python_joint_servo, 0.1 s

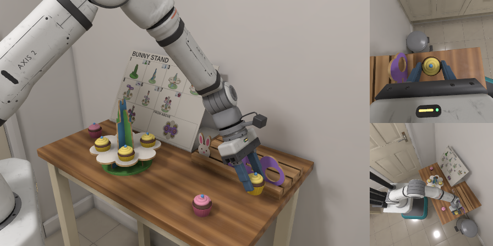R joints 1 43 100 -53 35 -72, 662 -107 78, 22 -45 -86, -90 -43 0, 49. Torso joints 505. Base. Camera 210 -640 553, 40 81 -42, 90 -44 0
arm.servo_j([0.010, 0.748, 1.745, -0.918, 0.605, -1.264])
arm.gripper.move(0.049)
torso.move(0.505)
base.move(0.000, 0.000, 0.000)

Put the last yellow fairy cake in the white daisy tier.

arm.servo_j([0.010, 0.736, 1.743, -0.903, 0.613, -1.282])
arm.gripper.move(0.048)
base.move(0.000, 0.000, 0.001)
